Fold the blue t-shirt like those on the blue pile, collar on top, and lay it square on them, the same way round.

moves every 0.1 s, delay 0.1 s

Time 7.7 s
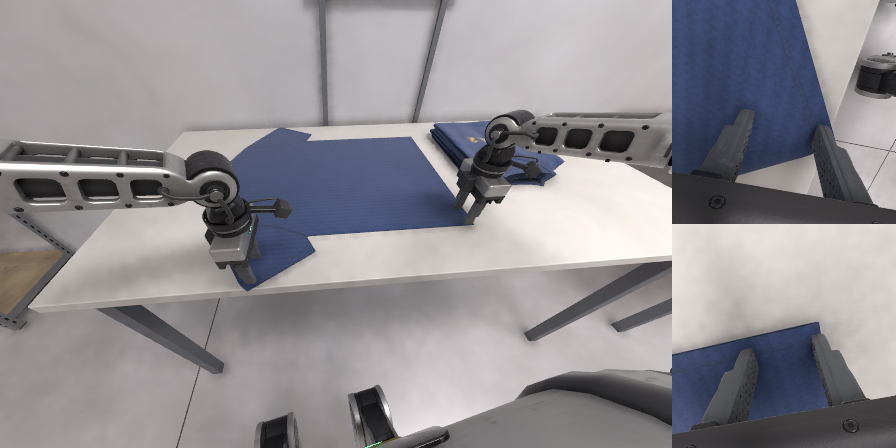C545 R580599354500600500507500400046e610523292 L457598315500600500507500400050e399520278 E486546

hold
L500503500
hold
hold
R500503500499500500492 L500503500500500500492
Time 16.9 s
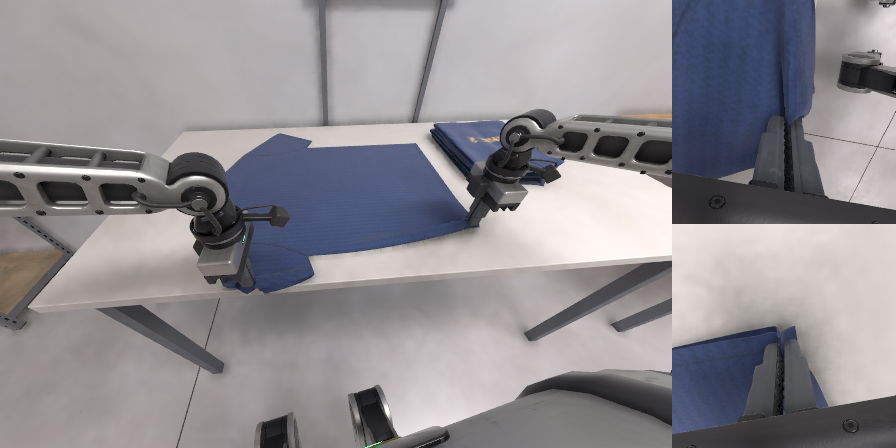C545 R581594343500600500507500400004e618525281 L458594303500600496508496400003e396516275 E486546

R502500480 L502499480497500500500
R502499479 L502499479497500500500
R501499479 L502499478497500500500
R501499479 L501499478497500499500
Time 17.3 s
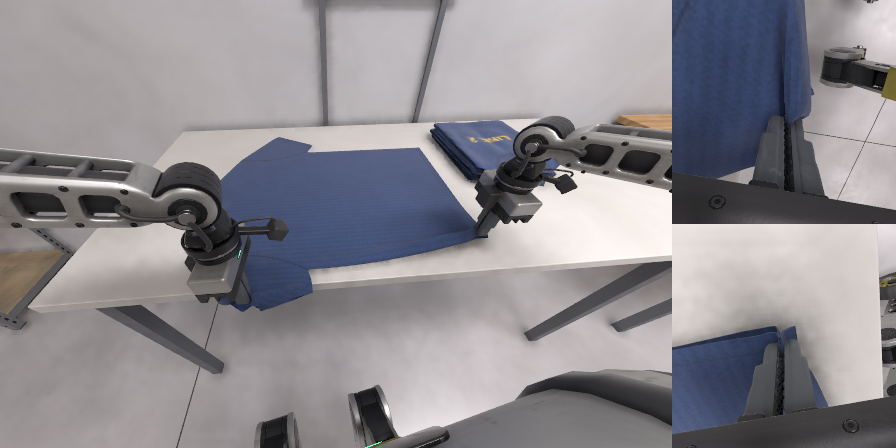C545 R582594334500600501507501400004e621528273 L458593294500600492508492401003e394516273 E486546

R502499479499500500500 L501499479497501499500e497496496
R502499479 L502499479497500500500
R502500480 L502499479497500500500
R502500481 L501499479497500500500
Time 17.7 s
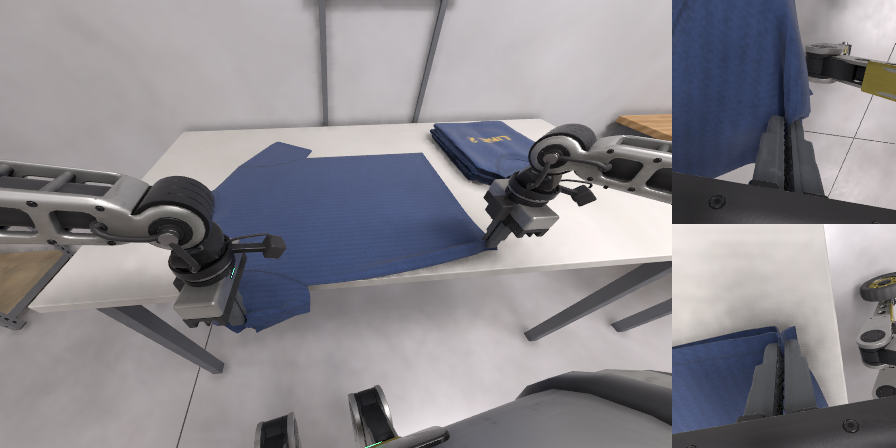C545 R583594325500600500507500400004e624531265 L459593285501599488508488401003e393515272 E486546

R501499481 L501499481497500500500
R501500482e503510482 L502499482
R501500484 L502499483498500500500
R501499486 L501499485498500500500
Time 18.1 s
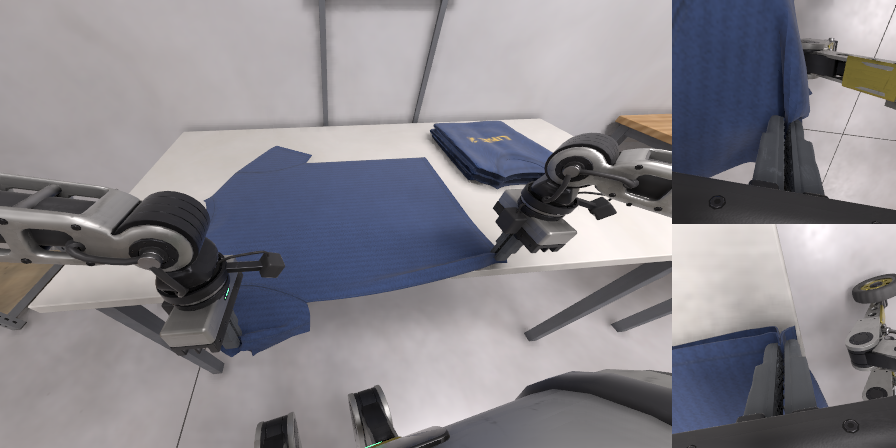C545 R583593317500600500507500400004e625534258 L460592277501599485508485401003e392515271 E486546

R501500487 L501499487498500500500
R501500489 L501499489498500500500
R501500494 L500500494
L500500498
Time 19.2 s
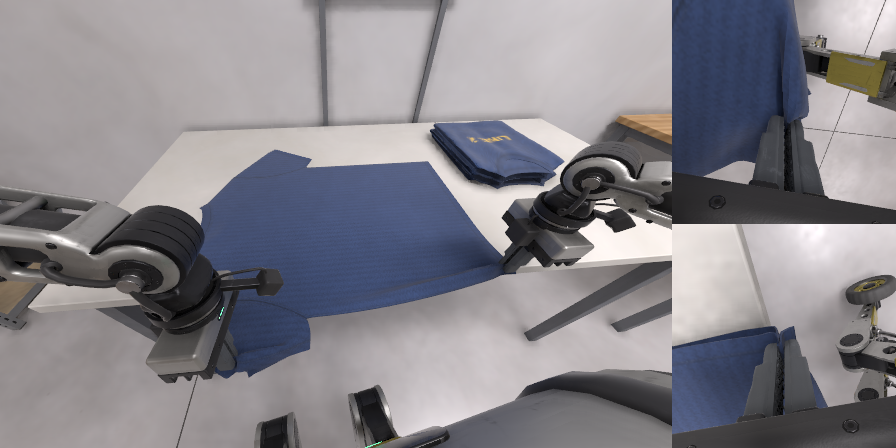C545 R584593312500600500507500400004e626536253 L460592272501598482508482402003e392514270 E486546

R500494503 L499486508499500499500
R500493503498500500500 L499485509
R500493503498500500500 L499484510499500500500
R499493504498500500500 L499483510
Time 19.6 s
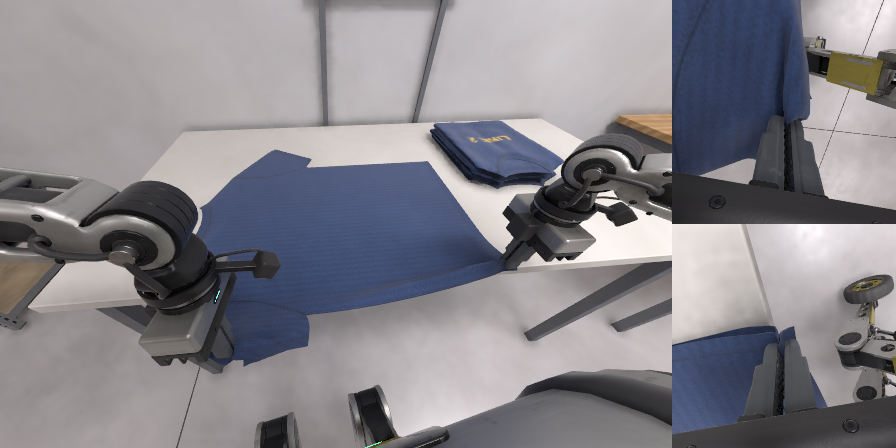C545 R584590313500600497507497400004e626535256 L460586275502598482508482402003e391512269 E486546

R500492505498500499500 L499482511499501500500
R500491505498500499500 L499481512499500500500e502489498
R499492505497500500500 L499481513498500500500
R499492505497500500500 L499480514
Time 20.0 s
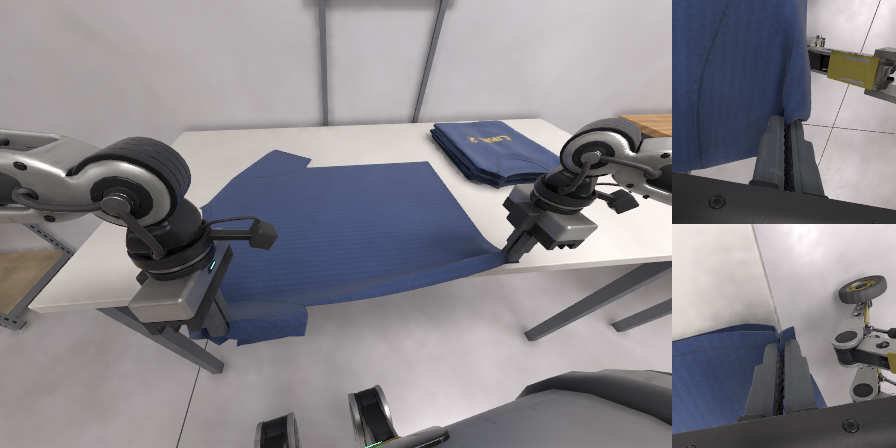C545 R583587315501600494507494400004e625533260 L459578280502598481507480402003e392508268 E486546

R500492507497499500500 L499480516499500500500
R500491507497500500500 L499480517499500500500
R500491508496500499500 L499481517
R499492509496500499500 L498481518499500500500
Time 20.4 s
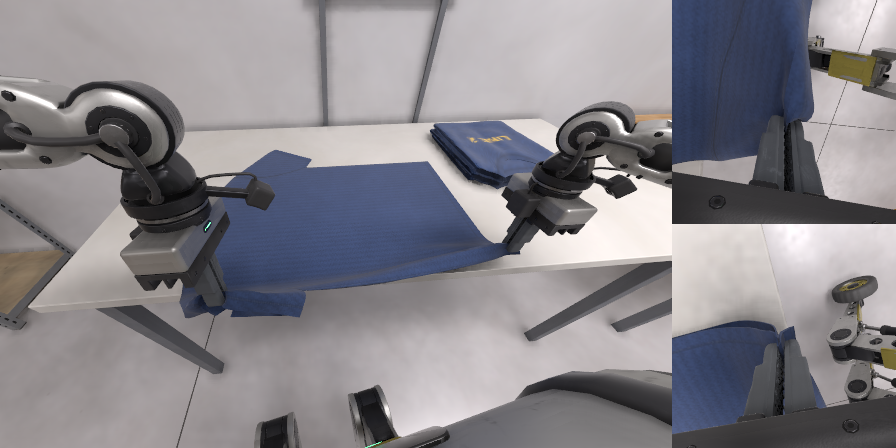C545 R583583318500599489507489401004e624530265 L459569287502598479507479403003e393505269 E486546

R499492510496500500500 L498482520498500500500
R499492511496500500500 L498482522
R499493512496500500500 L498484523499500500500
R499494512495500499500 L498485523499500500500
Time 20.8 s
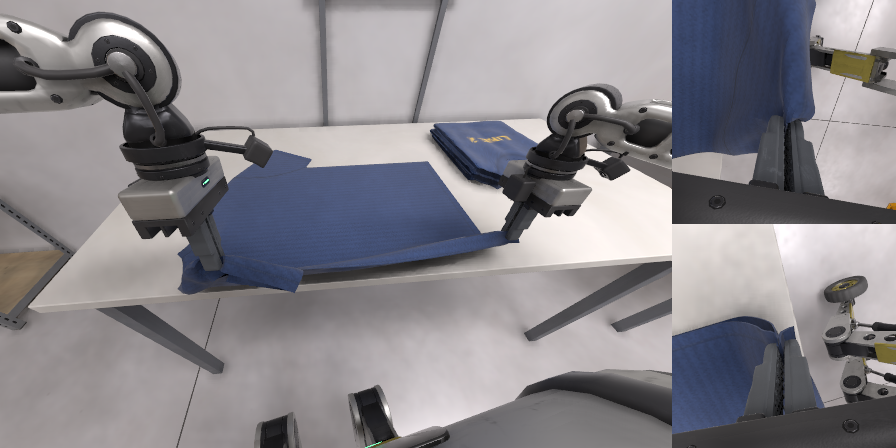C545 R583580322501599483507483402004e622527272 L458561296502597477507477403003e397503271 E486546

R499495512495500499500 L498487524e512494508
R499496513495500500500 L498488525499500500500
R500497513495500500500 L498491526
R499498514495500499500 L498494527
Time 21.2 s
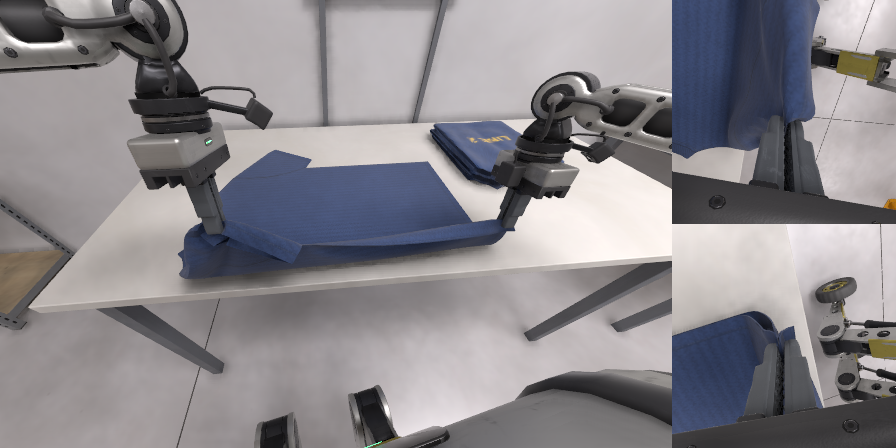C545 R582578328501597476507476403004e618523280 L457555307502597475507475403003e402502275 E486546

R499500513495499499500e489490517 L498496528499500500500
R499501513495500499500 L498498528
R499502513495500500500 L498503528
R499505511495500500500 L497507528
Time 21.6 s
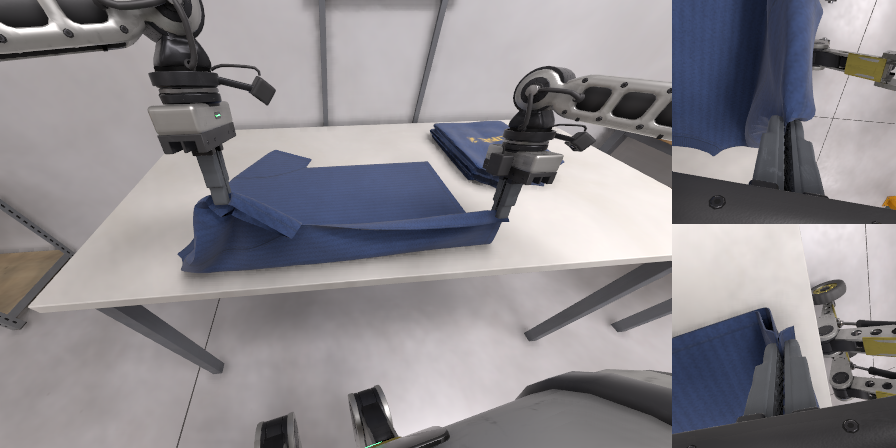C545 R582577334502595469507469405004e613519288 L457554319502597474507474404003e409504280 E486546

R499506510495500499500 L497510528
R499507509496500499500 L498513528501500501500
R500509508496500500500 L498517527502500501500
R500510507496500500500 L498519525502500500500
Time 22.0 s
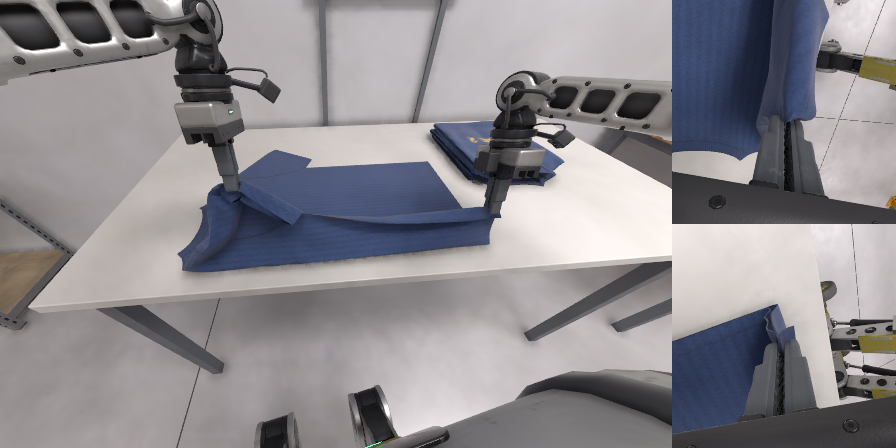C545 R582580338503593462506462408004e608519294 L456559331502597474507474404003e416508285 E486546

R500510506496500500500 L498521524
R500509504496500499500 L498522522502500500500
R500510502496500499500 L498523519
R500509501497500500500 L499523517502500500500
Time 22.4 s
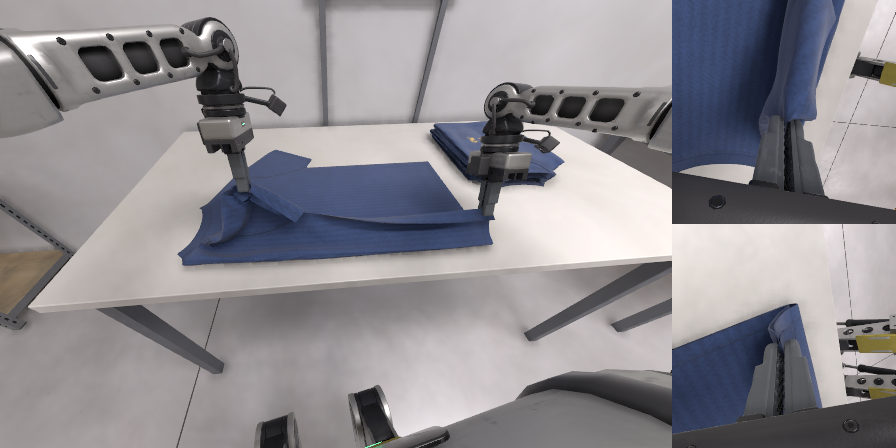C545 R582585340503590457506456410004e604520298 L455568341502597477507477403003e423515289 E486546

R500509500497500500500 L499524515503500500500
R500509499 L499524513503500501500
R500509499498500500500 L499523511503500501500
R501508498 L500522509
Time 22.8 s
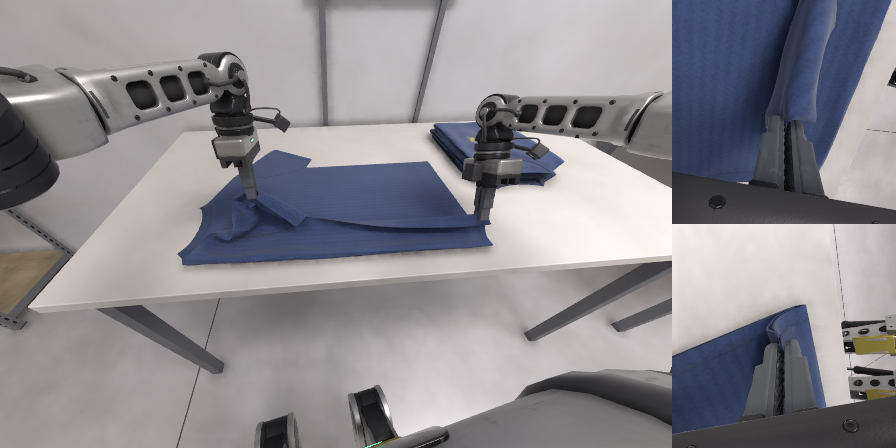C545 R582589340503588453506453412004e603522300 L454578348501598480508480402003e428521292 E486546

R500508497499500500500 L499521507502500500500
R500507497499500500500 L499520506503500500500
R500506497498500500500 L500519506
R500506497 L500518505502500500500
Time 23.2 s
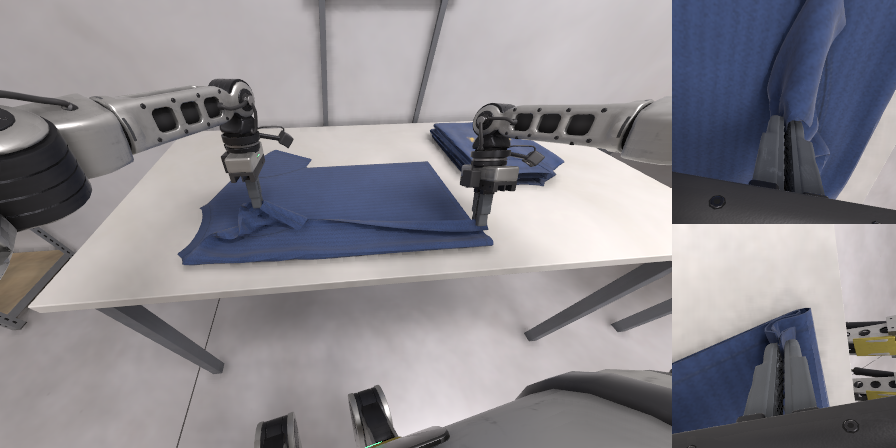C545 R582592339503588452506452413004e603523300 L454587351501599484507484402003e430526292 E486546

R500506497 L500517505
R500505497499500500500 L499514504502500500500
L500508502
hold
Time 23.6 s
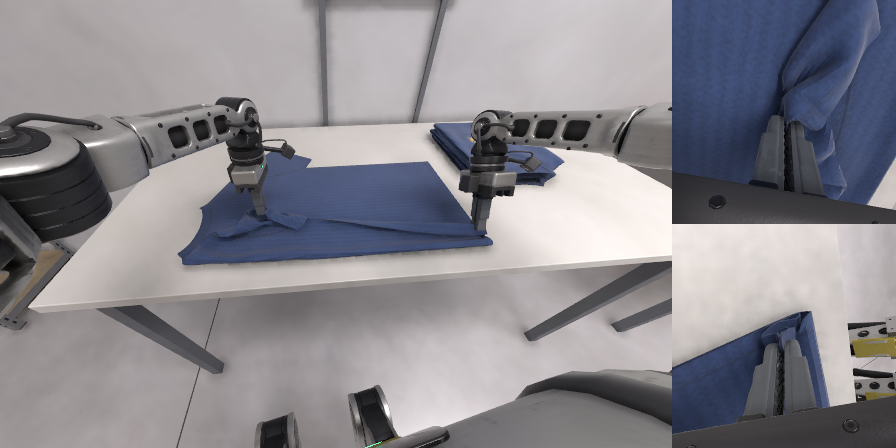C545 R582594338503587450506450413004e603524300 L454594353501599486507486401003e430529293 E486546

R500500500 L500500500
hold
L500499499
R501497499 L500491494499500500500
R501493497501499500500 L501482490
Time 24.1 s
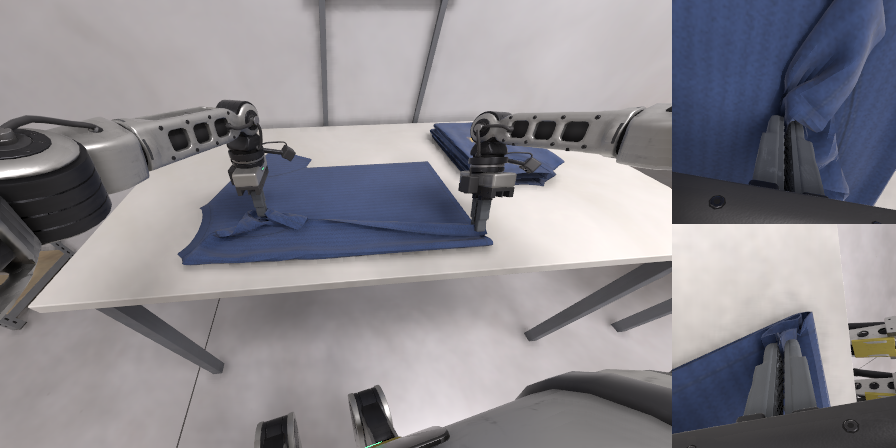C545 R582594338503587450506450414004e603524300 L454594352501599486507486401003e429528292 E486546

R500491496502500500500 L501475486499500500500e483477494
R500490496503500500500 L501472483498500500500e483477493
R501490495503500500500 L502468480
R501489494503500500500 L502466478498500499500
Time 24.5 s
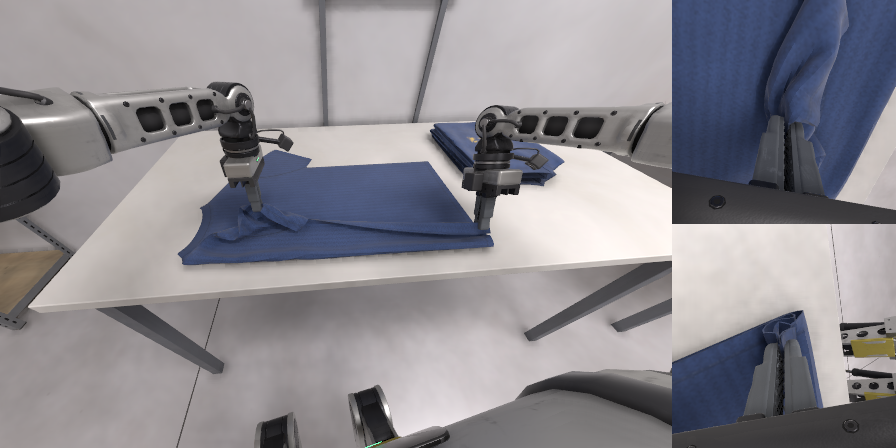C545 R582590336503589454507454412004e606522296 L454583346501599485508485401003e421518289 E486546

R500489492503500500500 L502465476
R500489491503500500500 L502465473498500500500
R501490489504500500500 L502466470
R502491487505500501500 L503468468
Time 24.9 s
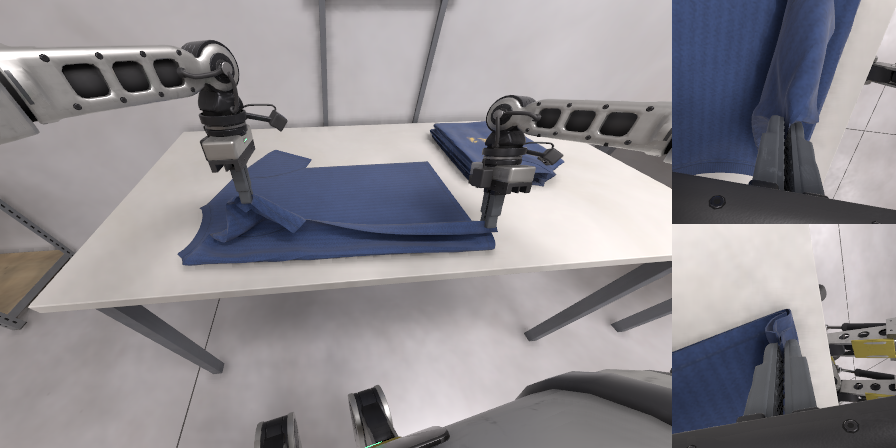C545 R582586333503591458507458409004e611522290 L455568335501599483507483402003e412509284 E486546

R501493486505500501500 L503474467
R501496485505500501500 L503481467
R501500484505500500500 L502492468e485488485
R501503484505500500500 L503500470e486493487
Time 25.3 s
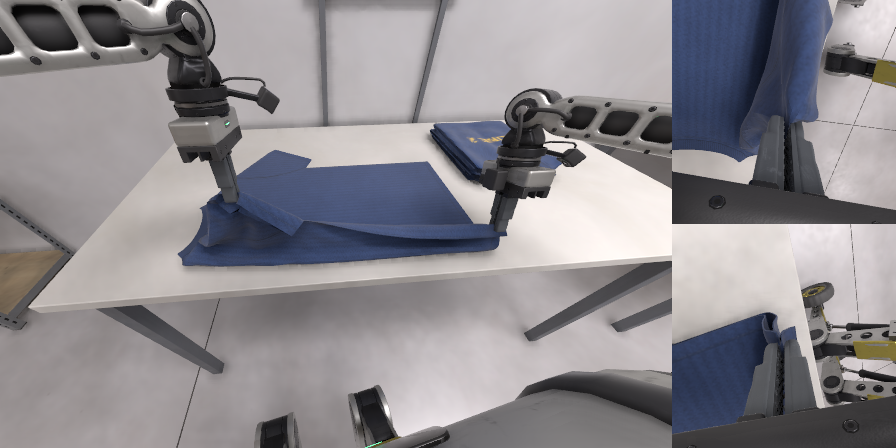C545 R583583326502594466507466406004e617524281 L456558320501599483507483402003e405503277 E486546

R501505485504500501500 L503508473
R501507487504500501500 L502513476
R501507489504500500500 L501515479
R501506490504500500500 L501515483
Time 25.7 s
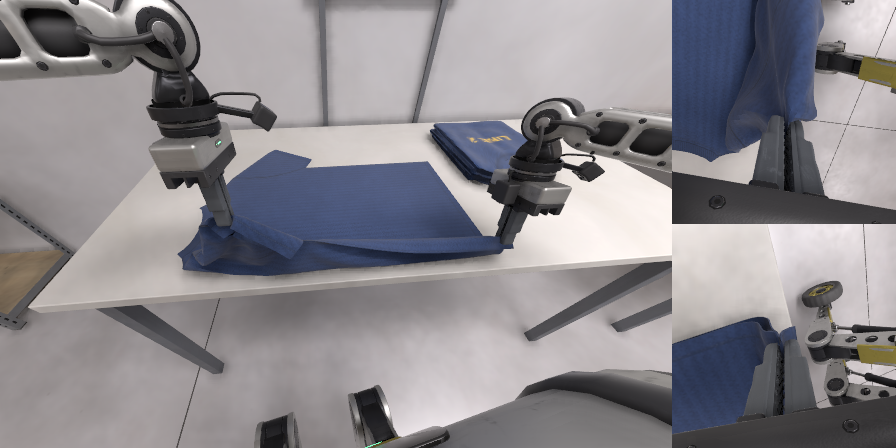C545 R583586320502596473507472404004e621527274 L457561309501598483507483402003e400503273 E486546

R501506493503500501500 L501514486
R501505495502500500500 L501511489
R500504496502500500500 L501509491
R500503496502500500500 L501508493
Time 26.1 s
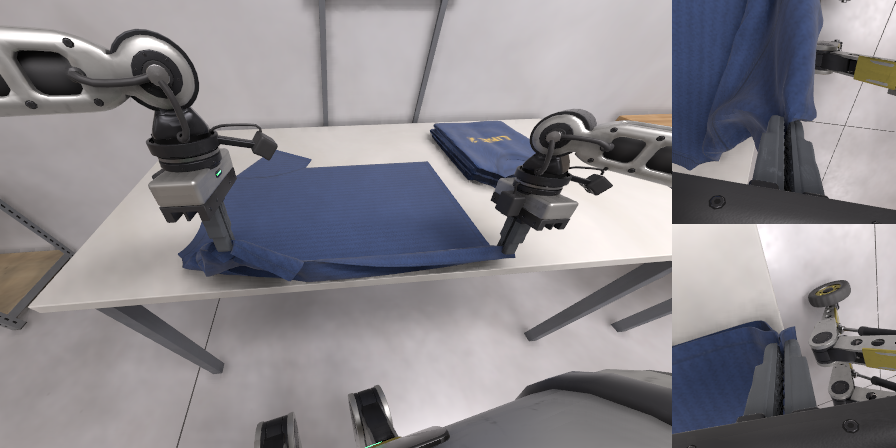C545 R583588317502597476507476403004e622528270 L458567303501598483508483402003e397505272 E486546

R501502497502500500500 L500507495
R500501499502500500500 L500505496
R500501500 L500503497
hold
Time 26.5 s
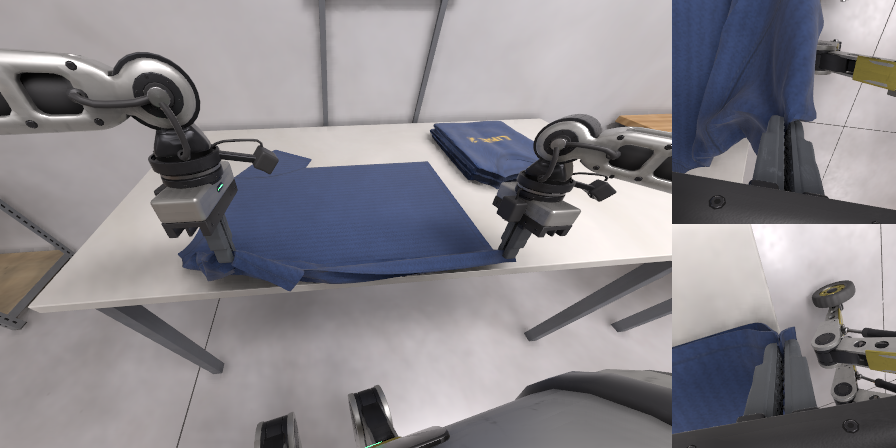C545 R583589316502598479507479402004e623529268 L458570301501598483508483402003e397506272 E486546

hold
R500500500
hold
hold
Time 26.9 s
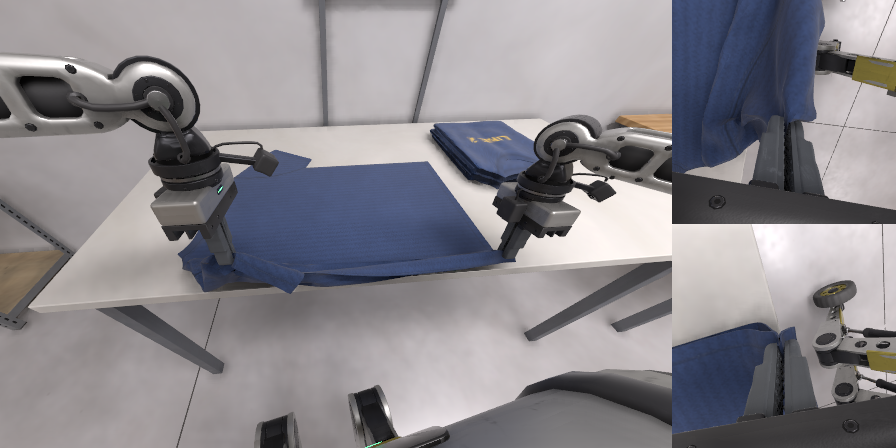C545 R583589316502598479507479402004e623529268 L458570301501598483508482402003e397506272 E486546

hold
hold
hold
hold
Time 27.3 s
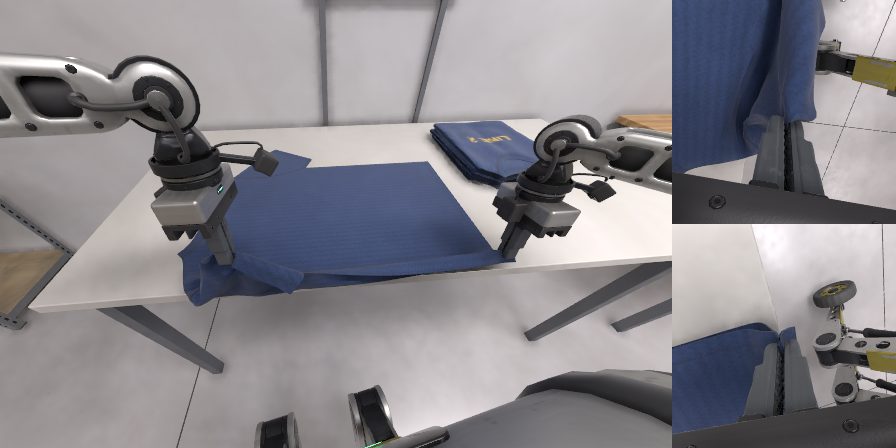C545 R583589316502598479507479402004e623529268 L458570301501598483508482402003e397506272 E486546

hold
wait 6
R500499502499500500500 L500498505
R499499505498500500500 L499497509499500500500
R499499507497500500500 L499497512
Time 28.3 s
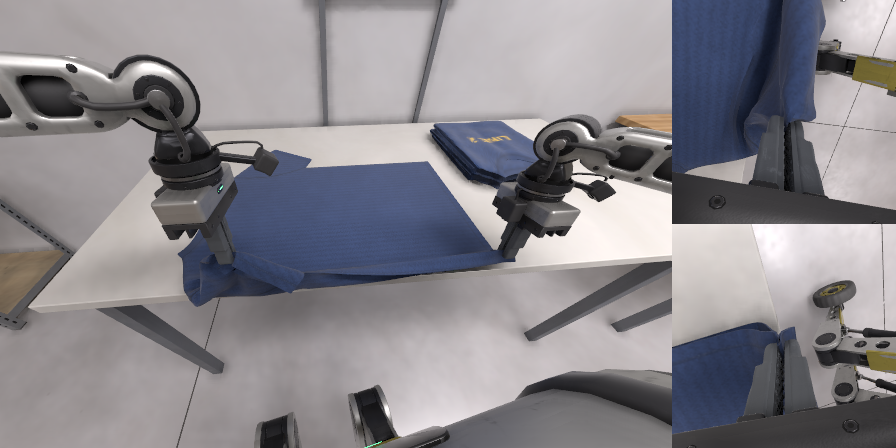C545 R583589317502598478507478403004e622528270 L458569302501598482508482402003e397506273 E486546

R499499507497500500500 L499496513499500500500
R500498507497500500500 L499496515499500500500
R500499508496500500500 L499497517499500500500
R499499509496500499500 L498498518499500500500
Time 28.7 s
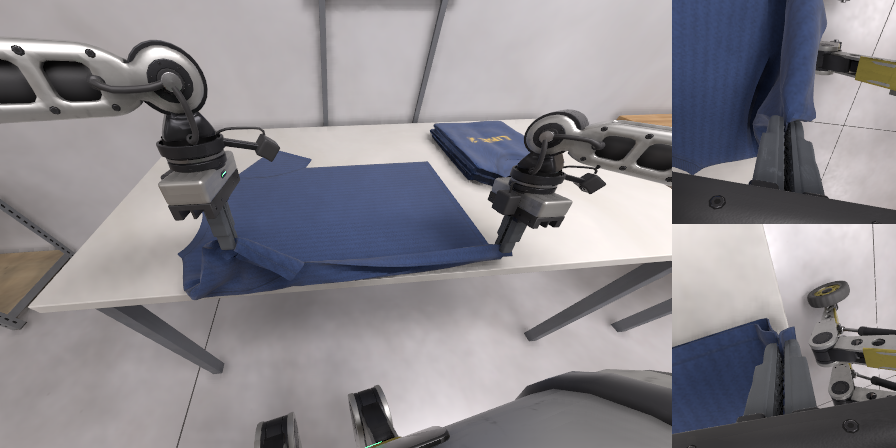C545 R583588320502596473507473404004e620527275 L457568308501598481508481402003e400507275 E486546

R499499509496500499500 L498500520499500500500
R500500509495500500500e491491516 L498502521499500500500e512501509
R500501509494500500500 L499505522499500500500
R500501510494500499500 L498507523
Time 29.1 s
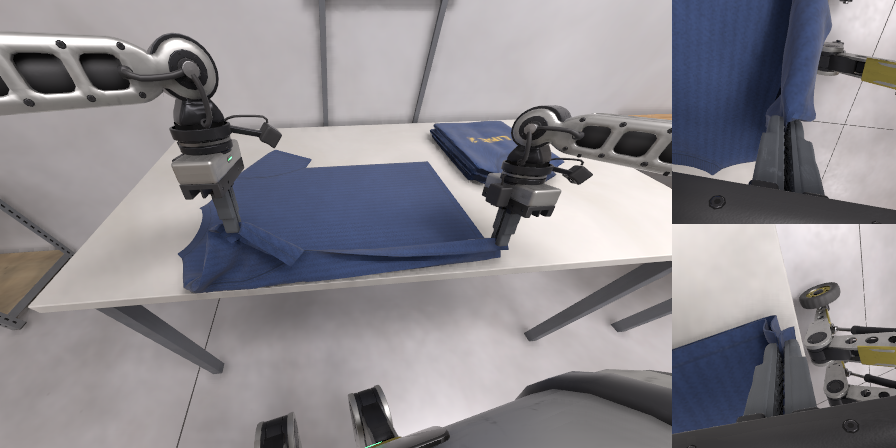C545 R583588324502594466507466406004e617523282 L457568317501598479508479403003e405508279 E486546

R499502509494500499500 L497510524499500500500
R499503509494500499500 L498512524
R500504509494500499500 L498514524
R500504509494500500500 L498516523
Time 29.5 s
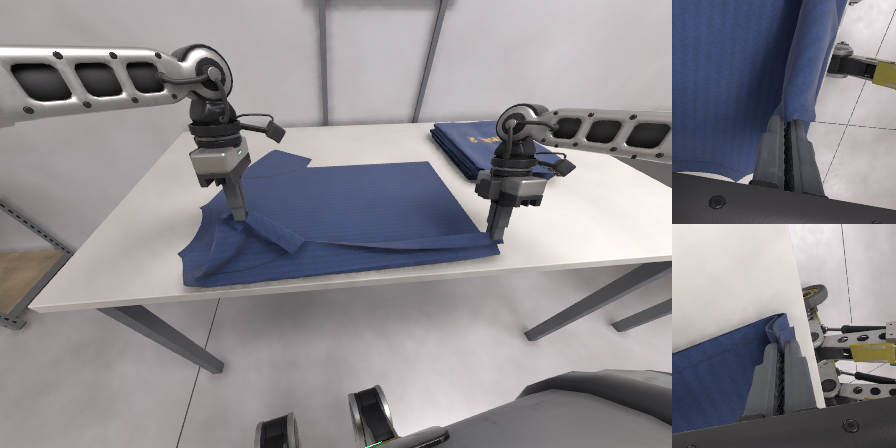C545 R582589328503590457506457410004e612522290 L456572327502597477508477403003e411512284 E486546

R499504509494500500500 L498517523501500500500
R499504509494500499500 L499517522
R499504508494500499500 L499517521502501500500
R499505507495500500500 L498518520502501500500
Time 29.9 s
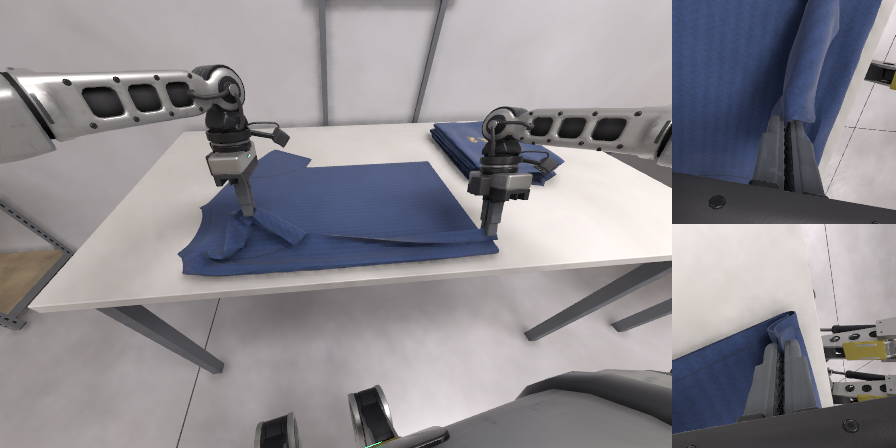C545 R582591332504586449506449414004e606522297 L455580337502598478507478403003e418518288 E486546

R499505507496500500500 L498518519503500500500
R500504507497500500500 L499517518503500500500
R500504506498500500500 L499516517503500500500
R500504505498500499500 L499515515503500501500
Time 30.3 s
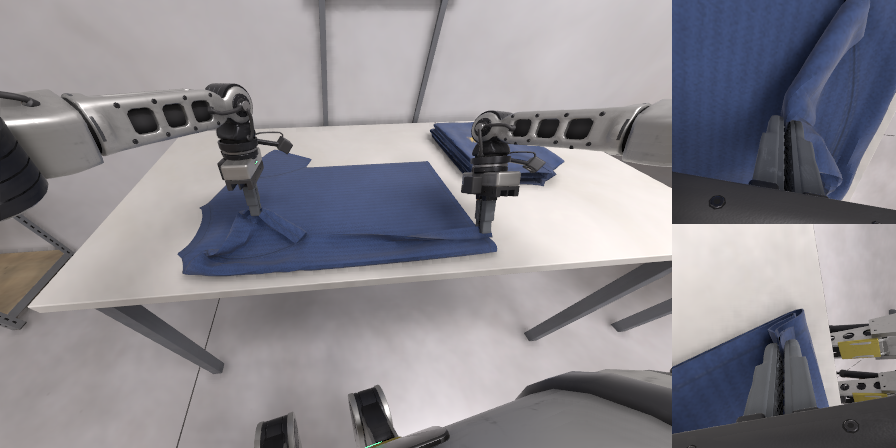C545 R582592335504583445506445417004e602523301 L455587345502598482507482402003e424524291 E486546

R499503505497500499500 L499514513
R499503504 L499513512502500500500
R500503503498500500500 L499511510502500500500
L499506506
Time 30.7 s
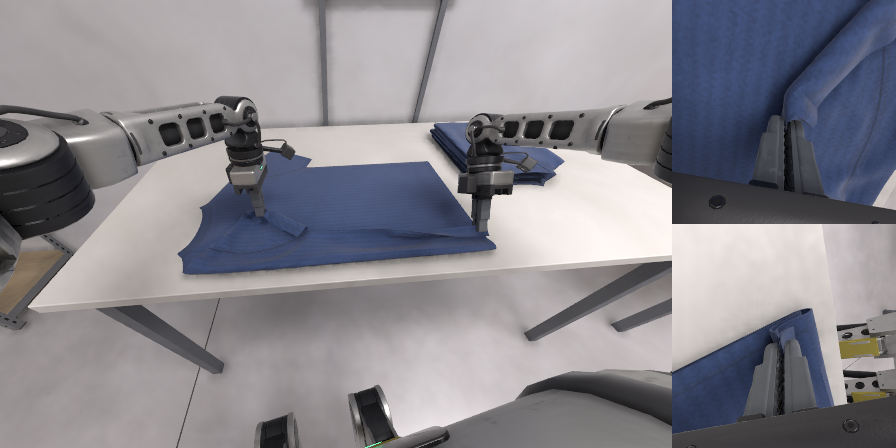C545 R582594337504581442505442419004e598524304 L454593351501599485507485401003e430528292 E486546

L500502502501500500500
hold
hold
hold
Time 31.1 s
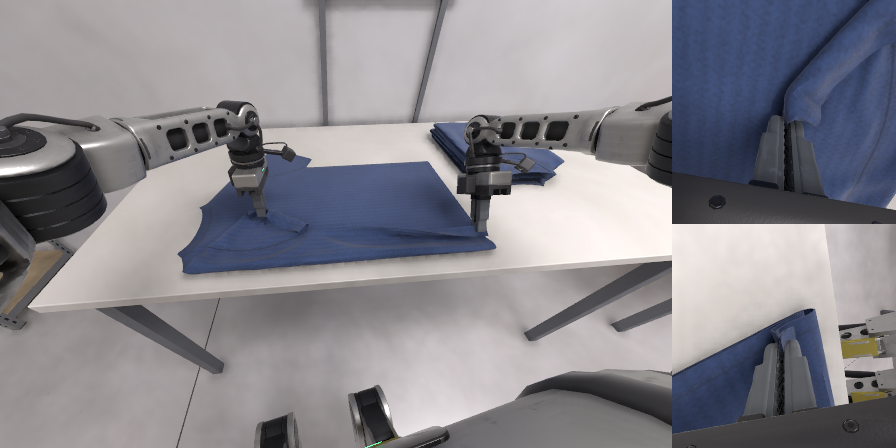C545 R582594337504581441505441419004e598525304 L454594352501599486507486401003e430528292 E486546

hold
R500499502501500500514 L499499502501500500515
R500499504501500500513 L499499504502500500513
R499499504502500500500 L500500505503500500500
R499499505502500500511 L500500506503500500512
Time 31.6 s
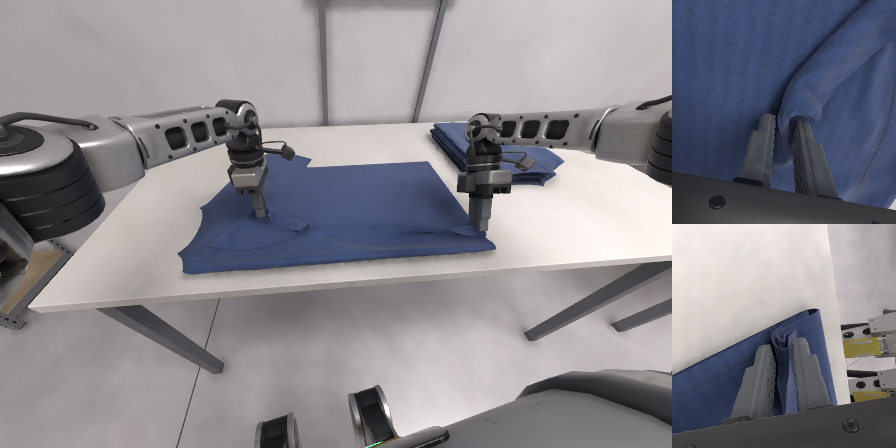C545 R582594338504582443505443418017e598524304 L454594353501599489507489401016e429528292 E486546

R500498506503500501500 L499499506503500501500
R500498508503499501508 L500499508504500501507
R500497509505499500500 L499499509504500500500
R499496511508500500509 L499499510504500500509
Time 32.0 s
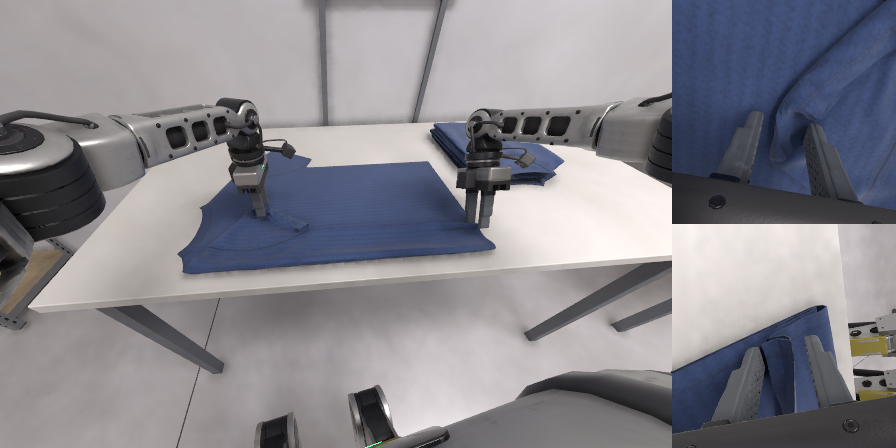C545 R582593342504585448507447415035e598524304 L454594357501600494507494400035e430528292 E486546

R499494512509500501500 L499497511505500500500
R498492512510500501500 L500494511504500501500
R497490512512500501500 L499490510503500500500
R496488511513500501500 L500487508501500500500
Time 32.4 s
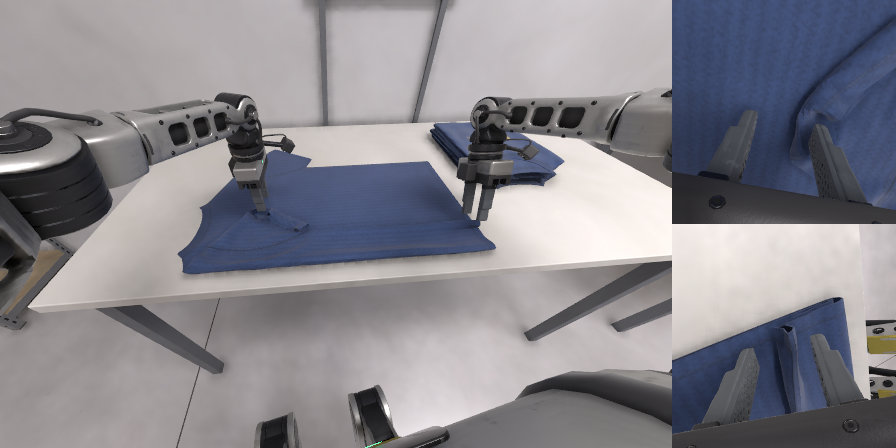C545 R581590347503592462507461408044e601521301 L453591361500600500507500400044e432527293 E486546

R496484509514500501500 L499483506
R495481508514500501500 L501480504
R495478507513500501500 L500478502
R495477507512500501500 L500478500
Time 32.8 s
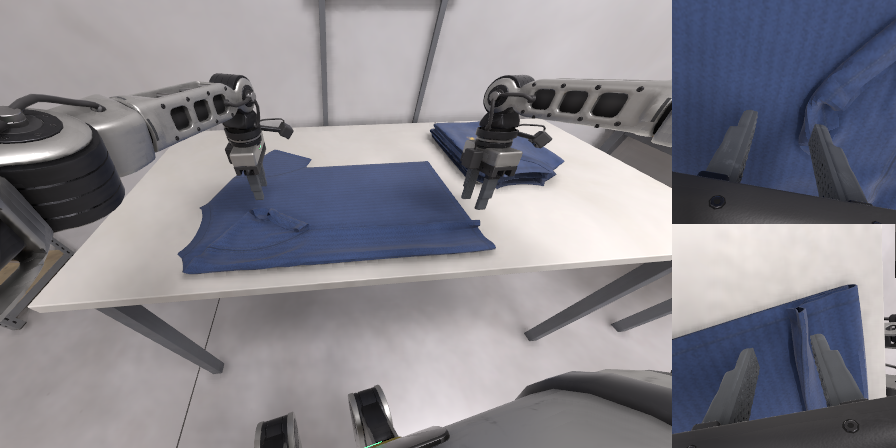C545 R579582351502598481507481402044e607518295 L453583363500600500508500400044e436524293 E486546

R495476507511500501500e508492489 L499479499
R495477506510500501500e507493490 L500479498
R496480505508500501500e506495491 L500481497
R497483504507500501500 L500484498
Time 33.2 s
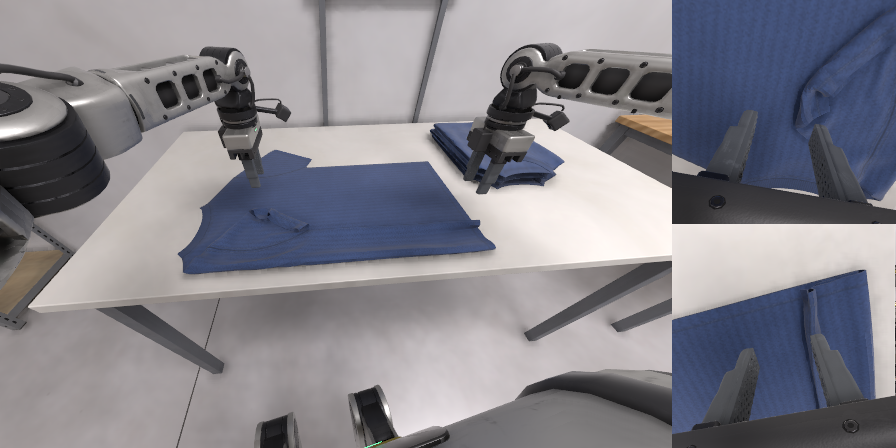C545 R577572353500600496508496400044e610516291 L453574362500600500508500400044e435519293 E486546

R498490502 L500492499
L500497499
hold
hold
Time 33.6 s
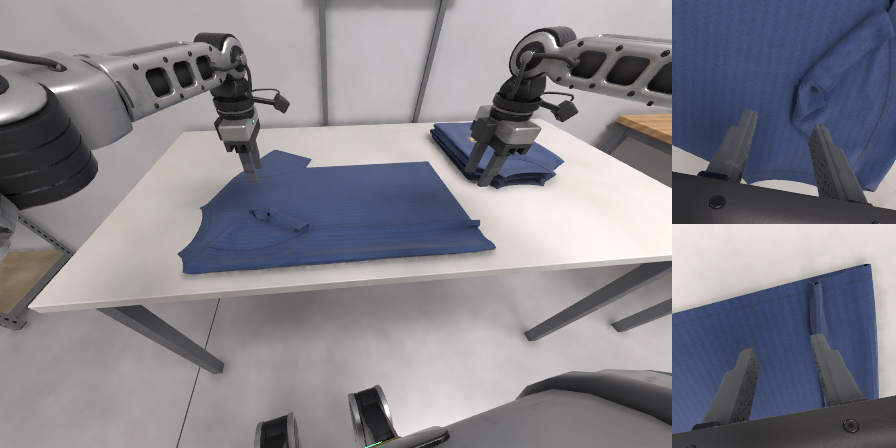C545 R576569354500600500508500400044e610515290 L453572362500600500508500400044e434518292 E486546

R500500500 B501500499
B507500494
B519500484
B533499473
L501502502 B546498463
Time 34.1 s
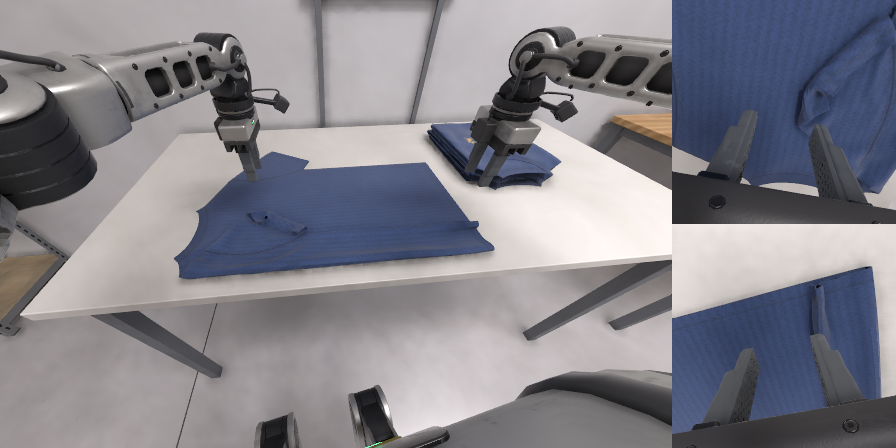C545 R576569354500600500508500400044e611515291 L453571362500600500508500400044e435518296 E486546

R501501501500501500500 B555498456
B560498451
B561497449
L501500500 B560497451
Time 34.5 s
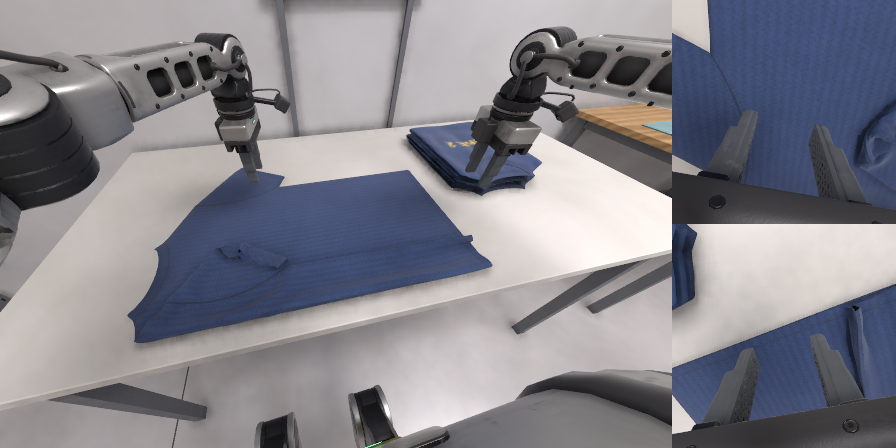C545 R577569354500600500507500400044e611515291 L453572362500600500508500400044e436518297 E486546

B556498455
R500500499 B548498461
B536499469
B523499480
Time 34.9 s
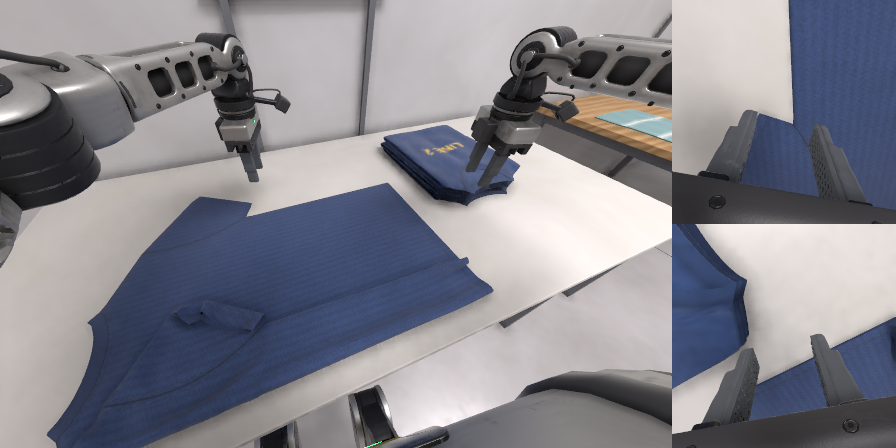C545 R577569353500600500507500400044e611515290 L454572362500600499508499400044e436518294 E486546

R500499499 B510500491
R499499500 L498499499
hold
hold
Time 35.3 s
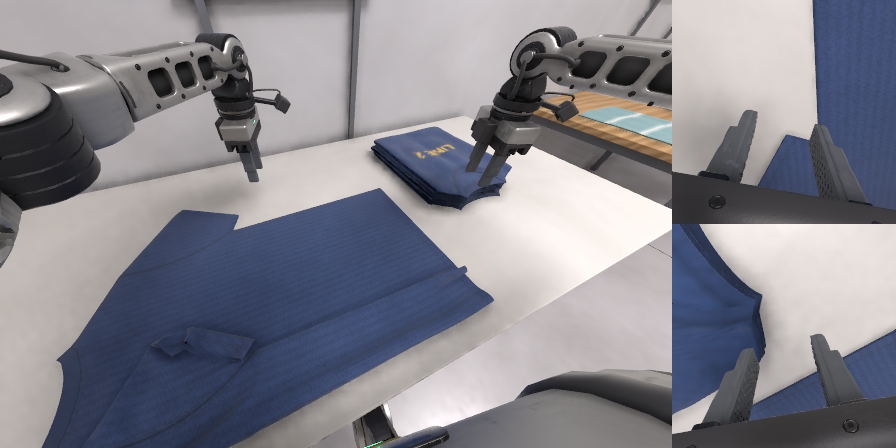C545 R576569354500600500507500400044e610515290 L453572362500600500508500400044e435518292 E486546

hold
hold
hold
R490499504500499500500 L490501498500499500500
R480498509500498500503 L479502496500498500503
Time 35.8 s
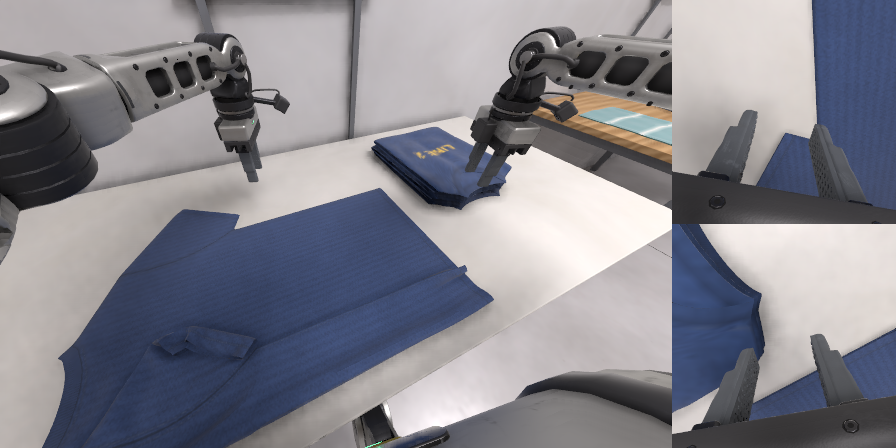C545 R576569354500600500507500400044e609515291 L453572362500600500508500400044e433518292 E486546

R473498512500497500500 L471502496500497500500
R471499513500497500495 L469503495500497500500
R470500513500496500500 L468504495500497500495
R468501514500496500500 L466505495500496500494
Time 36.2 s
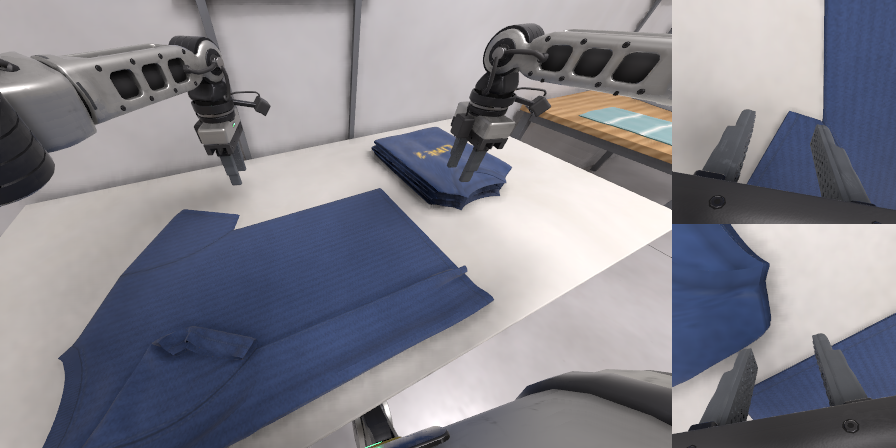C545 R564569359500600500511500401042e601512299 L440573360500600500512500401047e422518290 E486546

R468503514500496500500 L465506494500496500500
R469504515501495500500 L466507494500496500500
R470506514501495500500 L468508495500495500500
R471509514500495500497 L469510496500495500500
